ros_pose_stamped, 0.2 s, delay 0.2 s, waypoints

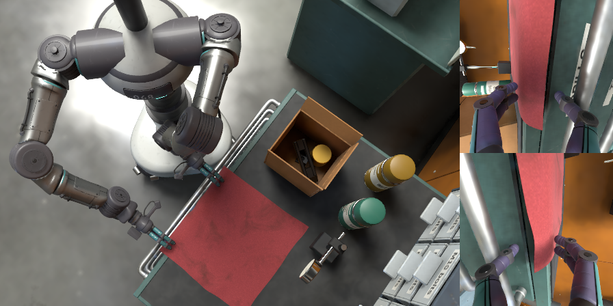R 459 -16 -13, 66 67 -34, 24 24 94, 42, tips 0 -27 96, 8 26 97, -8 26 97. L 318 127 -13, 71 62 -34, -26 -23 -94, 43, tips 0 28 96, 8 -27 96, -8 -27 97. Camera 496 141 1257, -19 2 -98, 13 99 0
right_pose: {position: {x: 0.4592, y: -0.0158, z: -0.0127}, orientation: {x: 0.311, y: 0.758, z: 0.531, w: 0.217}}
right_gripper: {position: 0.0419}
right_thumb: {thumb_x: 0.0000, thumb_y: -0.0268, thumb_z: 0.0962}
right_index: {index_x: 0.0076, index_y: 0.0264, index_z: 0.0968}
right_middle: {middle_x: -0.0076, middle_y: 0.0263, middle_z: 0.0970}
left_pose: {position: {x: 0.3181, y: 0.1267, z: -0.0130}, orientation: {x: -0.746, y: 0.339, z: -0.238, w: 0.522}}
left_gripper: {position: 0.0433}
left_thumb: {thumb_x: 0.0000, thumb_y: 0.0277, thumb_z: 0.0961}
left_index: {index_x: 0.0076, index_y: -0.0272, index_z: 0.0964}
left_middle: {middle_x: -0.0076, middle_y: -0.0266, middle_z: 0.0966}

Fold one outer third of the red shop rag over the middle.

right_pose: {position: {x: 0.4608, y: -0.0139, z: -0.0098}, orientation: {x: 0.314, y: 0.757, z: 0.530, w: 0.220}}
right_gripper: {position: 0.0300}
right_thumb: {thumb_x: 0.0000, thumb_y: -0.0194, thumb_z: 0.0962}
right_index: {index_x: 0.0076, index_y: 0.0192, index_z: 0.0968}
right_middle: {middle_x: -0.0076, middle_y: 0.0191, middle_z: 0.0970}
left_pose: {position: {x: 0.3197, y: 0.1279, z: -0.0089}, orientation: {x: -0.743, y: 0.341, z: -0.239, w: 0.524}}
left_gripper: {position: 0.0314}
left_thumb: {thumb_x: 0.0000, thumb_y: 0.0204, thumb_z: 0.0957}
left_index: {index_x: 0.0076, index_y: -0.0206, index_z: 0.0965}
left_middle: {middle_x: -0.0076, middle_y: -0.0195, middle_z: 0.0962}
